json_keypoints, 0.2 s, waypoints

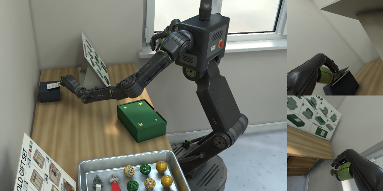R 431 -135 952, 13 5 -99, 92 36 14, 6, tips 14 36 125, 21 57 125, 4 58 125, -13 58 122, -28 60 110. L 596 521 900, 88 -2 -47, -47 1 -88, 0, tips 16 -40 124, 23 -51 124, 6 -50 123, -10 -43 56, -22 -42 51. Base. Camera -762 1539 1791, 52 -69 -51, -79 -62 2
{"right": {"points": [415.1, -140.1, 1071.3, 418.7, -139.3, 950.7, 442.7, -129.9, 954.2], "thumb": [14.5, 36.5, 124.7], "index": [20.7, 57.4, 125.3], "middle": [4.1, 57.5, 125.3], "ring": [-12.6, 58.1, 121.7], "little": [-27.6, 60.1, 109.5]}, "left": {"points": [489.8, 522.5, 956.8, 590.9, 520.6, 891.5, 600.4, 520.5, 909.1], "thumb": [16.1, -40.1, 124.4], "index": [22.5, -50.6, 124.3], "middle": [5.6, -50.5, 122.9], "ring": [-10.1, -43.3, 55.9], "little": [-21.9, -41.8, 50.7]}, "base": [0.0, 0.0, 0.000]}

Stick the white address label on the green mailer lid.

{"right": {"points": [415.2, -140.2, 1071.3, 418.8, -139.2, 950.7, 442.7, -129.8, 954.3], "thumb": [14.5, 36.4, 124.8], "index": [21.1, 57.8, 125.8], "middle": [4.1, 57.1, 125.4], "ring": [-12.6, 58.0, 121.7]}, "left": {"points": [490.1, 522.4, 961.9, 591.2, 520.5, 896.6, 600.7, 520.3, 914.4], "thumb": [17.1, -56.0, 118.4], "index": [21.1, -43.5, 121.2], "middle": [5.4, -45.6, 120.6], "ring": [-10.3, -43.6, 55.7], "little": [-21.2, -41.0, 51.2]}, "base": [0.1, -0.1, -0.001]}
